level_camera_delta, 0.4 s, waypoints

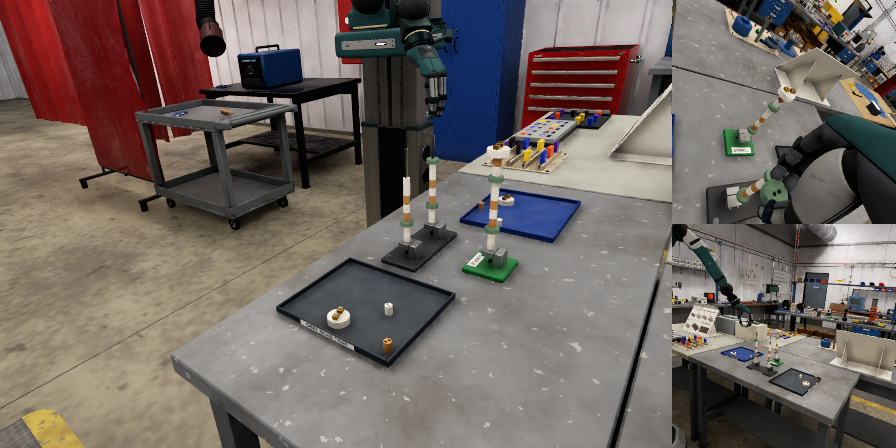R 206 186 987, 2 100 1, 9 0 -100, 21, tips 15 28 124, 21 64 125, 4 64 125. Base. Camera 473, -3 42 91, 100 8 0

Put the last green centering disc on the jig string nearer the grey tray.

R462501426499508499485t500507499i500497499m501497499 B500500500
